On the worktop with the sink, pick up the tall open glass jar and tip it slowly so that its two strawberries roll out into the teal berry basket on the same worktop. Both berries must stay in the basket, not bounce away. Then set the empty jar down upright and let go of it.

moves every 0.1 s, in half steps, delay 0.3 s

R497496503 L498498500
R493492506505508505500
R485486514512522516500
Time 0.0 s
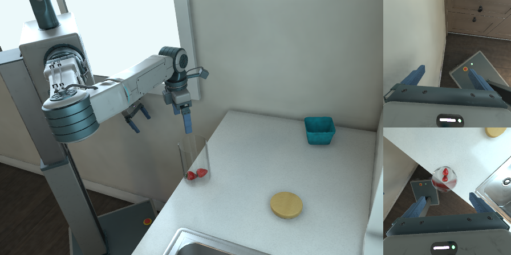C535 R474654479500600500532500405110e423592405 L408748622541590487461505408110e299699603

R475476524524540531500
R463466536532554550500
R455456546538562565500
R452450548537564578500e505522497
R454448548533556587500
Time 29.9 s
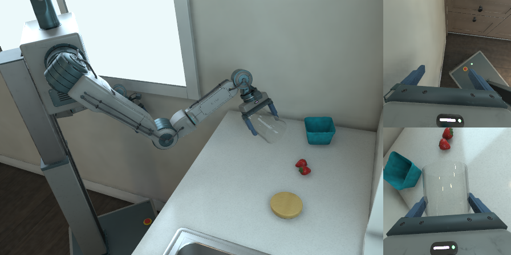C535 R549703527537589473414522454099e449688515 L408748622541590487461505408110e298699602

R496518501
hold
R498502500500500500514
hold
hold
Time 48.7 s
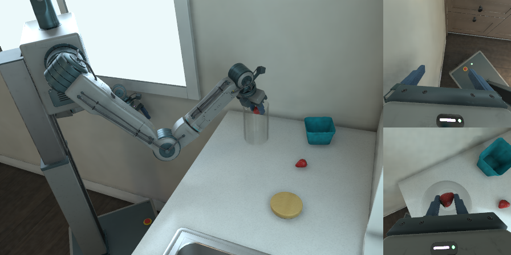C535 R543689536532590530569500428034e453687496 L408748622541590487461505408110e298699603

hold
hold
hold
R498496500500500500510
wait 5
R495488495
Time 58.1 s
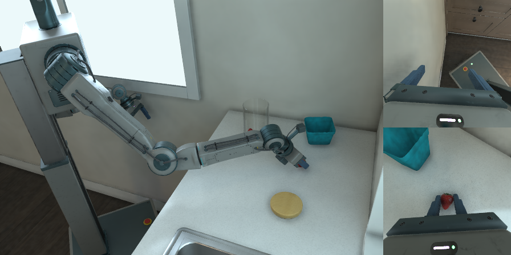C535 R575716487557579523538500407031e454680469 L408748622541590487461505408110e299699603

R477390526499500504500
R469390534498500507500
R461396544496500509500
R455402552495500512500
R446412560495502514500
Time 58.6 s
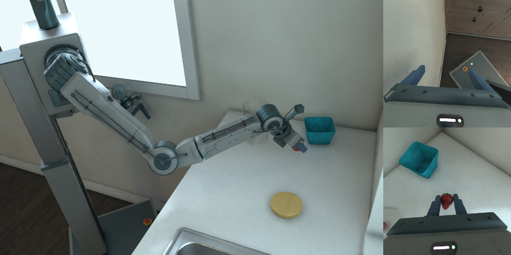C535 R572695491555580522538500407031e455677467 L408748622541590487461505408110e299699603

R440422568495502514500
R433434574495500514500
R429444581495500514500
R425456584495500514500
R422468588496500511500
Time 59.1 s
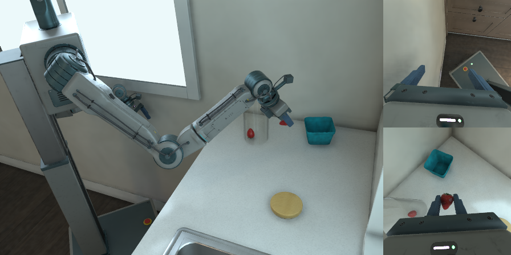C535 R560676504548586519537500407031e459676475 L408748622541590487461505408110e299699602

R423482590
R425496590499500504500
R439520580
R459542567
R486558546
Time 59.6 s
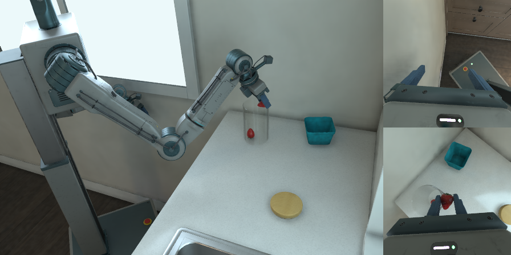C535 R546670522542589516537500407031e459680488 L408748622541590487461505408110e299699602

R511564528
R522560515
R523552509
R518542508500498500500
R514532507
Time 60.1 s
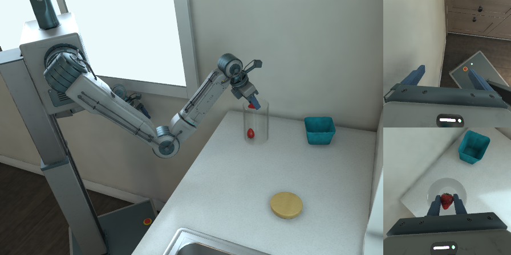C535 R541681534541590516536500407031e452688501 L408748622541590487461505408110e299699603

R507520504
hold
hold
hold
hold
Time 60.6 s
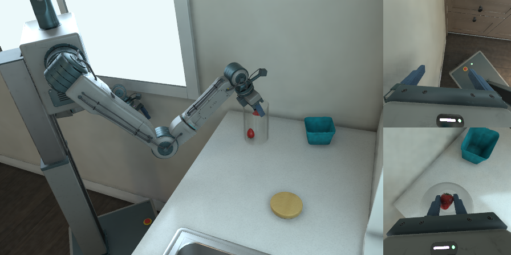C535 R545690535541590516537500407031e450689502 L408748622541590487461505408110e298699603

hold
hold
hold
R500498498
hold
hold
hold
R498496500500500500511
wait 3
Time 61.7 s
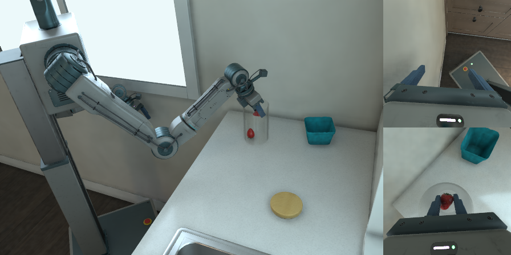C535 R545690535541590516537500407031e450689502 L408748622541590487461505408110e299699603

R496494499
R489478496
R480458493
R471438489
R464426486
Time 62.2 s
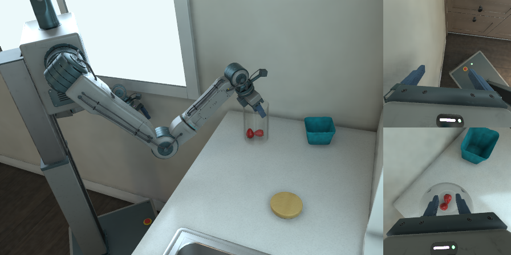C535 R545690535541590516537500407042e450689502 L408748622541590487461505408110e299699603

R451426483502502493500
R440436481505504486511
R436466480509506475500
R443492485511506467533
R452514489513506460500
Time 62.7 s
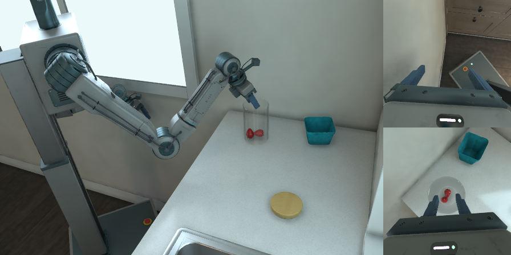C535 R537676532543589517536500407042e452688500 L408748622541590487461505408110e299699603

R463522490513506460540
R470528493513506460534
R474530496513506460526
R479532497515508457500
R481534498515508457500
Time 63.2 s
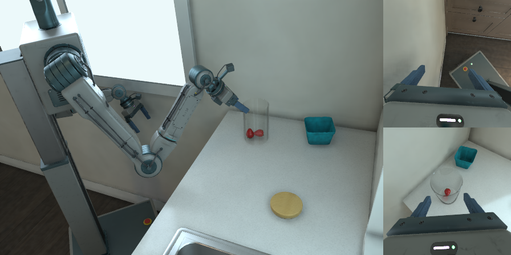C535 R526677529569570521531498405095e430701488 L408748622541590487461505408110e299699603

R483542498515508457500
R487552499513506460500
R492556500509504469500
R499550502506502480500
R500532502504502489500
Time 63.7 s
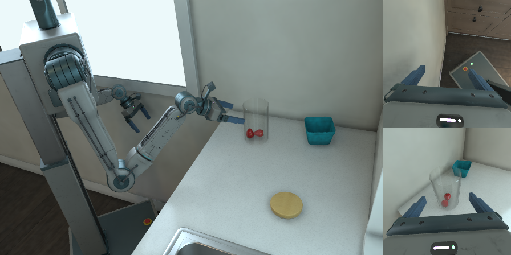C535 R522685529587544523525499403108e408708484 L408748622541590487461505408110e299699603

hold
hold
hold
R520502506
R542510513
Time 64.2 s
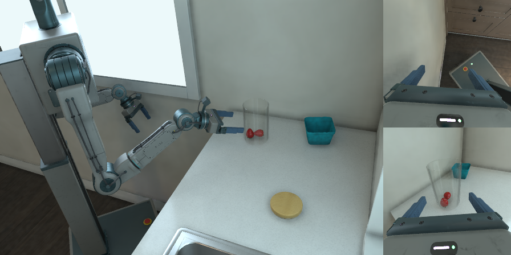C535 R522694529592532522524500403108e395710484 L408748622541590487461505408110e299699603

R564520520
R573526522
R573524520
R561520516
R548514513
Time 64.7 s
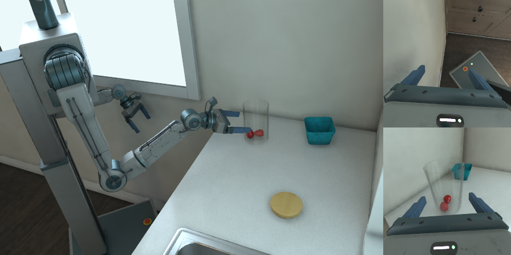C535 R530696531592532522524500403108e400710487 L408748622541590487461505408110e299699603

R537510510500500500460
R524506505500500500460
R511502502500500502460
hold
R498496500500500500490
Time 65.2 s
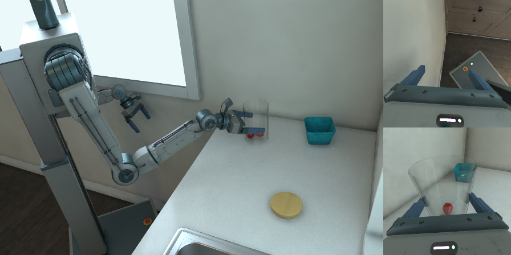C535 R544701535592532522524500403108e412708493 L408748622541590487461505408110e299699603

R498496500500500500490
R498496500500500500490
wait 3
R498474500
R501448498498500500500
R514412489494500499500
R525398477487500499500
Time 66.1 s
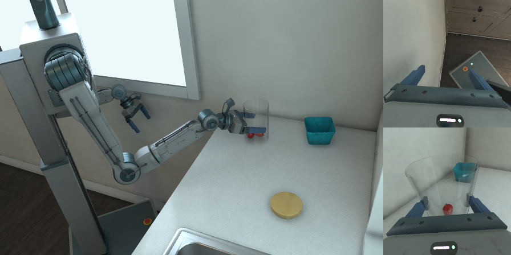C535 R544701535592533522524500403097e412708493 L408748622541590487461505408110e299699603

R541406466479500499500
R551430455473502498500
R556454452467502500500
R556468452465502500500
R556478452465502500500
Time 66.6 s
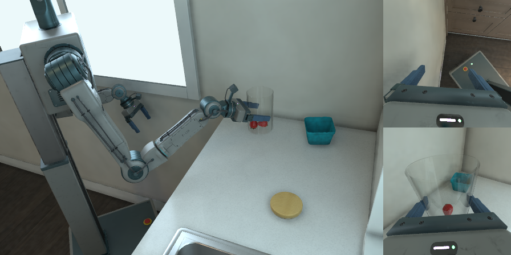C535 R550684530592535519524491403097e426703490 L408748622541590487461505408110e299699603

R554482452465502498500
R554486452465502498500
R554488452465502500500
R556492452465504500500
R556494452465504500500
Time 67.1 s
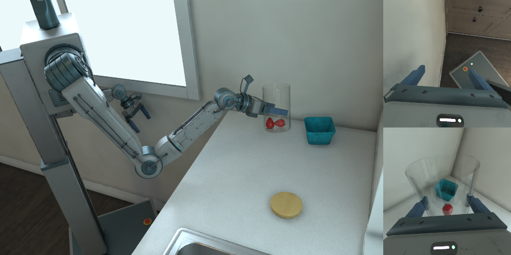C535 R564679519592539507522465409097e438697488 L408748622541590487461505408110e298699603

R556496452465502500500
R554496452465502500500
R554498452465502498500
R554500452465502498500
R554500452465502498500
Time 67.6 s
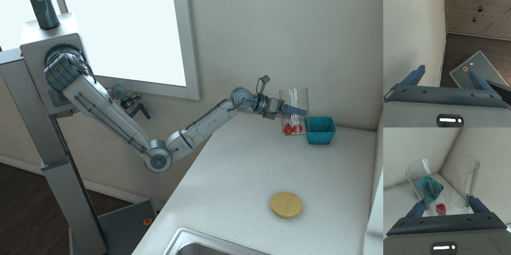C535 R576678509591540496521444420097e446691487 L408748622541590487461505408110e298699603

R555502454465502500500
R555504454463502501500
R553502454465502500500
R546502460469502499500
R535500467475502500500
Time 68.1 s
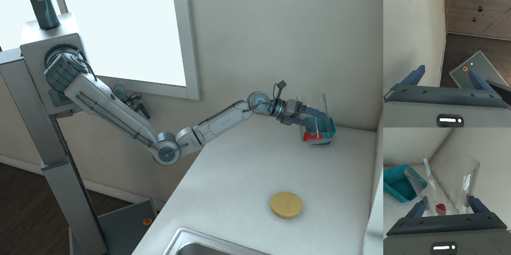C535 R590680497591538484520424439097e455684488 L408748622541590487461505408110e298699603

R520500481484502500500
hold
hold
hold
hold
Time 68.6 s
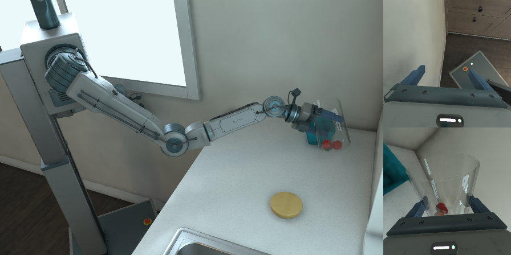C535 R601682488590534474520412457097e462677490 L408748622541590487461505408110e298699602

hold
R496492501
R494490501
hold
hold
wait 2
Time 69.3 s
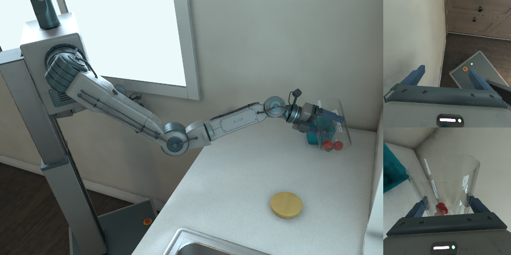C535 R601682488590534474520412457097e462677490 L408748622541590487461505408110e298699602

R499496502494498501500
R501498504488494503500
R503502505481490507500
R505504505478488509500
R508506506474488512500
R508508508472488513500
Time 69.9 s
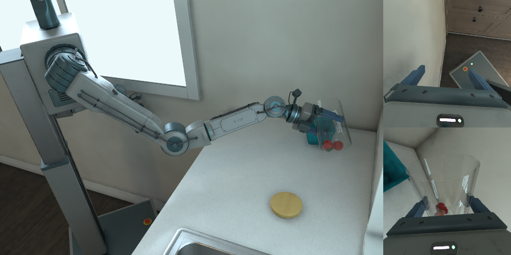C535 R601682489590534474523410462097e462677491 L408748622541590487461505408110e298699602

R509506510472488513500
R509506512472490511500
R507506513474490510500
R505504513474490510500
R505500511476492510500
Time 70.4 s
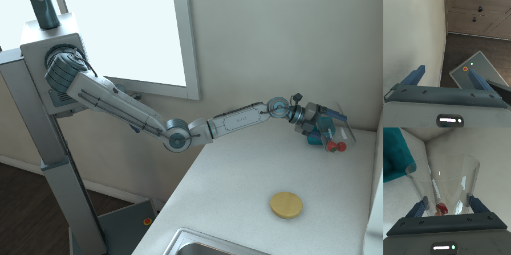C535 R604685490589537475533408481097e465674492 L408748622541590487461505408110e298699602

R503496512475492508500
R503492512477494508500
R503488512479494507500
R500486510479496507500
R498486511481496507500
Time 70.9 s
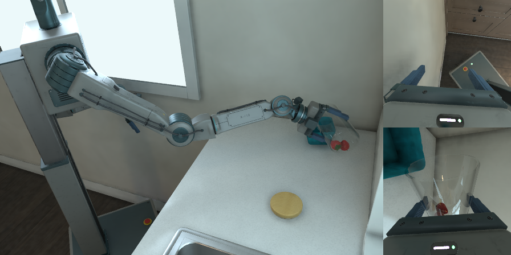C535 R606687492588540474542409502097e468671496 L408748622541590487461505408110e298699602

R498484511482496504500
R500482510484496504500
R500484508484496504500
R498484509484496504500
R498486509484498504500
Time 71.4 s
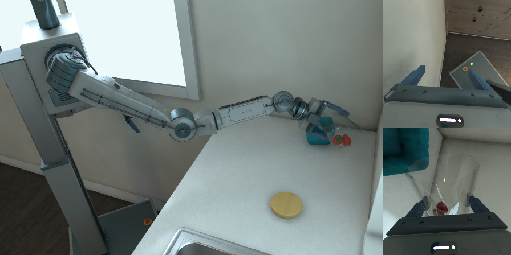C535 R607686495587541471547414519097e470668499 L408748622541590487461505408110e298699602

R498486509484498504500
R498484511484498504500
R496484511484498504500
R496484511484498502500
R496486509484498502500
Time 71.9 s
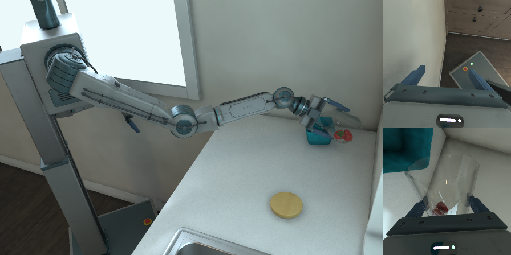C535 R608684496586540468550419531097e471666502 L408748622541590487461505408110e298699602

R498486509486498501500
R498486509486498501500
R496486511486498501500
R496486511484498502500
R496484511484498502500
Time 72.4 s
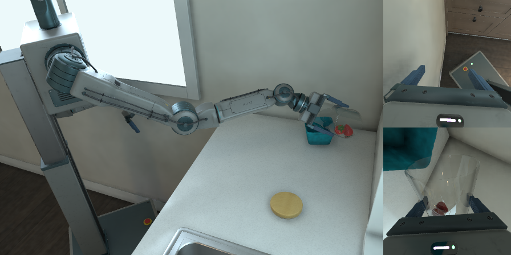C535 R609682498585539465551424540097e472665504 L408748622541590487461505408110e298699602

R496484511486500501500
R495486512485500499500
R495488512487500499500
R494488510487500499500
R494488508487500499500
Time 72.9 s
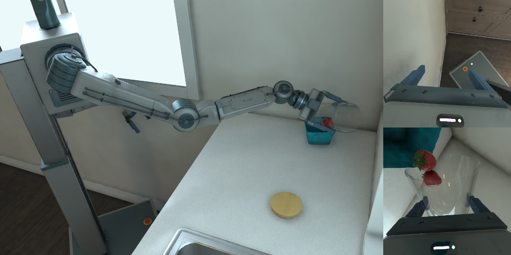C535 R609680501585536462552430549097e472664507 L408748622541590487461505408110e298699602

hold
R495492503
hold
hold
R497494495510500500500
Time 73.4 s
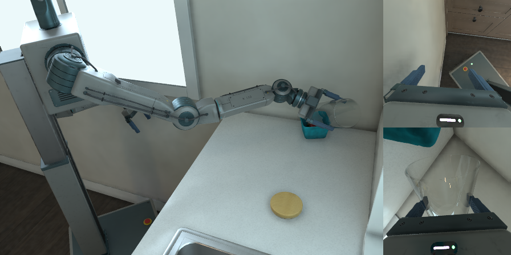C535 R609679503585532458552435556097e472664509 L408748622541590487461505408110e298699602

R497496486520500499500
R496498476531502499500
R493502473538502495500
R493504471541504492500
R490506476541506490500
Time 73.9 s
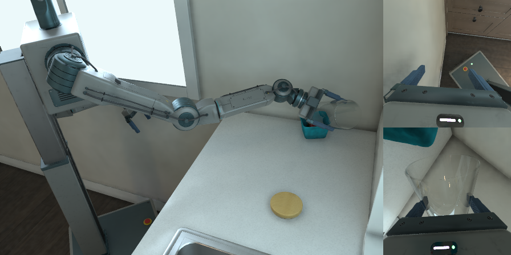C535 R609680501585536462552429548097e472664507 L408748622541590487461505408110e298699602

R489506478540508488500
R487510480540508488500
R484506483540508486500
R480502486540508486500
R476498493540510486500
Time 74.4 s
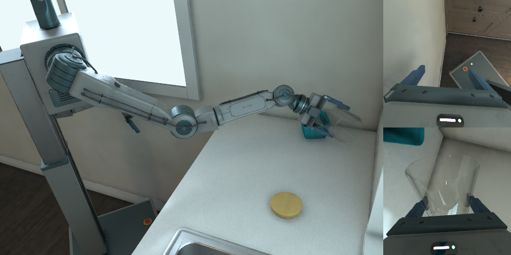C535 R608682495586541470548415523097e471667501 L408748622541590487461505408110e298699602

R474490496538510487500
R470484503538510487500
R467482508538510487500
R462480513540510488500
R459480516541510490500
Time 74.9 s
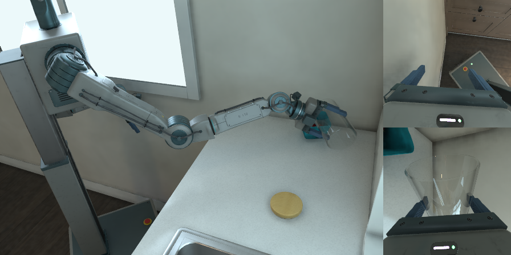C535 R603683493588540477539409491097e466673494 L408748622541590487461505408110e298699603

R454482521541510490500
R451482526541510490500
R448484531541508492500
R447484535542506494500
R443484538542506494500
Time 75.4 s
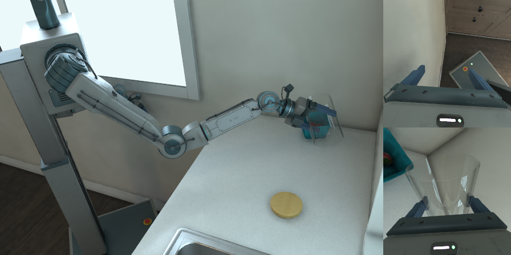C535 R595681496590540482530414459097e460680490 L408748622541590487461505408110e298699603

R440484541542506496500
R435488544542504496500
R432490549543502498500
R428492552543502498500
R427492555543500498500
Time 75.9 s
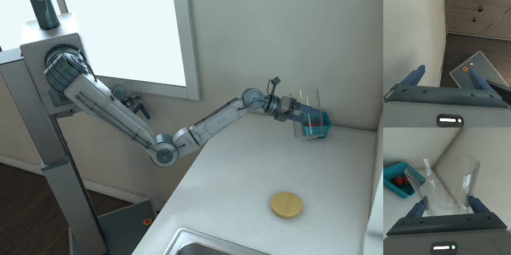C535 R583678505591540491523432431097e451687488 L408748622541590487461505408110e298699602

R425496557543498498500
R424500559543498498500
R422506560543498498500
R422510560543498498500
R422520560543496500500
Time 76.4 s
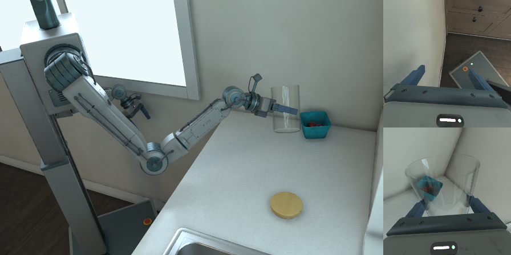C535 R567678517592540504522459411097e441695488 L408748622541590487461505408110e298699603

R424534559541496500500
R434552551534496498500
R446566542526498498500
R465566527516498498500
R480558513
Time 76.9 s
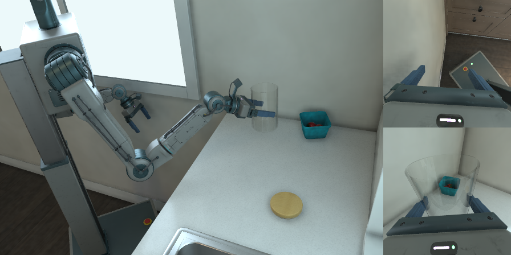C535 R550683530592536518523490403097e426703490 L408748622541590487461505408110e299699603

R491544504
R494534501500500500500
R496526501
R496520499
hold
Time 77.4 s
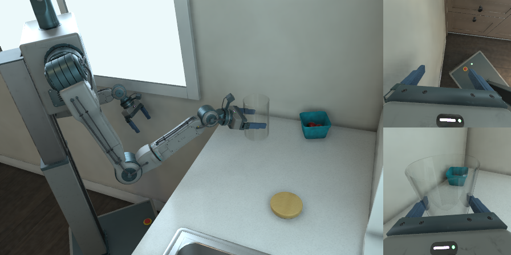C535 R544697535592533523524499403097e414708493 L408748622541590487461505408110e299699603

hold
hold
R498496500
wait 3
R498498500502500500514
hold
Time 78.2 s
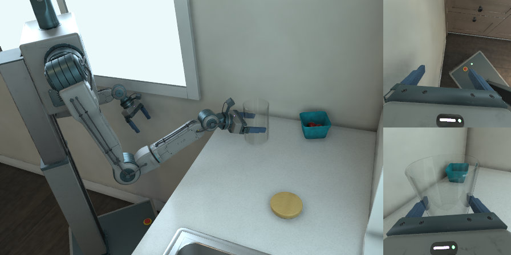C535 R544701535592533523524499403097e412708493 L408748622541590487461505408110e299699603

hold
hold
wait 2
R489494496
R471488492
R450480487
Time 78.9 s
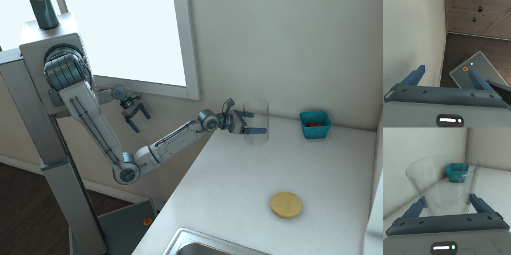C535 R544701535592532523524500403110e412708493 L408748622541590487461505408110e299699603

R428472482
R412462478
R406456475
R406454477
R412452478
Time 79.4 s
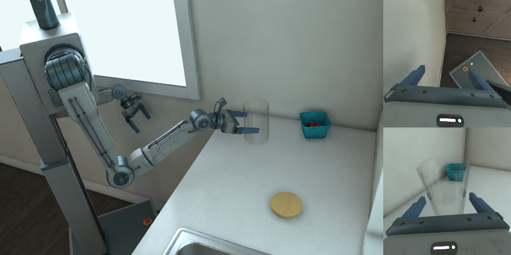C535 R535698533592533523524500403110e406709490 L408748622541590487461505408110e299699603

R425456481
R443464485
R463476490
R481488496
hold
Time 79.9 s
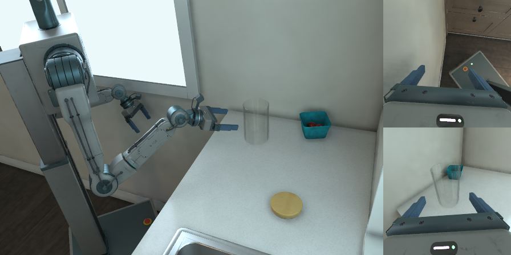C535 R515688528592533523524500403110e392710482 L408748622541590487461505408110e299699603

hold
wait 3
R500500498
hold
hold
hold
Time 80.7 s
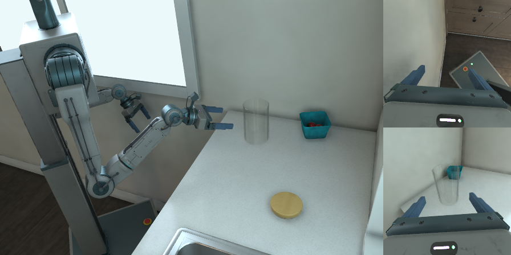C535 R512686527592533523524500403110e389710480 L408748622541590487461505408110e299699603

hold
hold
hold
hold
hold
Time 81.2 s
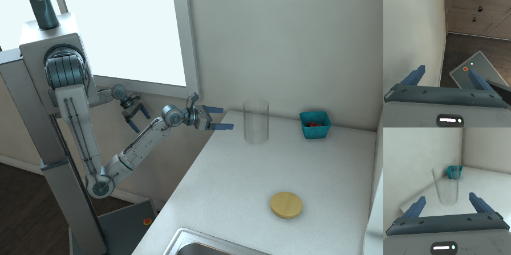C535 R512686527592533523524500403110e389710480 L408748622541590487461505408110e299699603

hold
hold
hold
hold
hold
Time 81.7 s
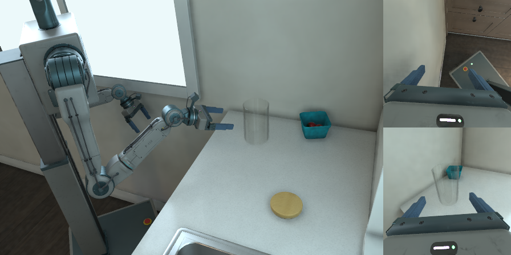C535 R512686527592533523524500403110e389710480 L408748622541590487461505408110e299699603

done
